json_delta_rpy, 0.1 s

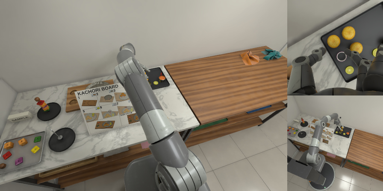R 872 -33 78, 29 -18 -94, -52 -85 0, 58, tips 0 -42 176, 30 125 157, 0 40 178, -30 124 157. Base. Camera 14 135 828, 61 -18 -77, -28 -96 0

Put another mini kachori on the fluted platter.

{"arm": {"position": {"x": 8.1, "y": -20.8, "z": -1.8}}}
